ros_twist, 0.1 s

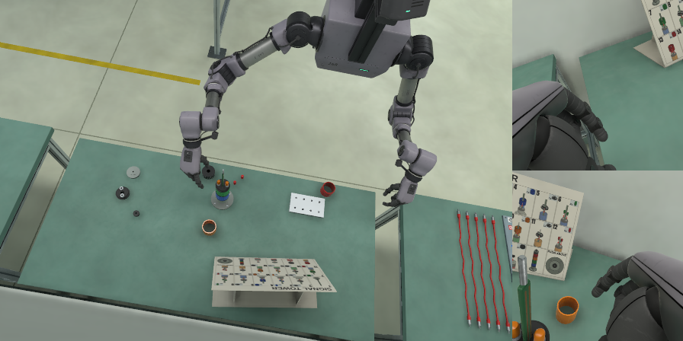R 552 -473 249, 5 31 -95, 99 -13 0, 48, tips 15 3 125, 24 89 126, 5 43 74, -11 40 66, -27 37 59. L 469 279 160, -1 -30 -95, -99 -10 4, 14, tips 15 -26 125, 22 -67 126, 5 -43 74, -11 -40 66, -27 -37 59. Base. Camera 1042 -317 1452, -42 3 -91, -15 98 10

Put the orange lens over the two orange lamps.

right_twist: {linear: {x: 0.000, y: 0.000, z: 0.000}, angular: {x: 0.00, y: 0.00, z: 0.00}}
right_gripper: {position: 0.048}
right_thumb: {thumb_x: 0.000, thumb_y: 0.000, thumb_z: 0.000}
right_index: {index_x: 0.000, index_y: 0.000, index_z: 0.000}
right_middle: {middle_x: 0.000, middle_y: 0.000, middle_z: 0.000}
right_ring: {ring_x: 0.000, ring_y: 0.000, ring_z: 0.000}
right_little: {little_x: 0.000, little_y: 0.000, little_z: 0.000}
left_twist: {linear: {x: 0.000, y: 0.000, z: 0.000}, angular: {x: 0.00, y: 0.00, z: 0.00}}
left_gripper: {position: 0.014}
left_thumb: {thumb_x: 0.000, thumb_y: 0.000, thumb_z: 0.000}
left_index: {index_x: 0.000, index_y: 0.000, index_z: 0.000}
left_middle: {middle_x: 0.000, middle_y: 0.000, middle_z: 0.000}
left_ring: {ring_x: 0.000, ring_y: 0.000, ring_z: 0.000}
left_little: {little_x: 0.000, little_y: 0.000, little_z: 0.000}
cmd_vel: {linear: {x: 0.042, y: -0.062}, angular: {z: 0.00}}
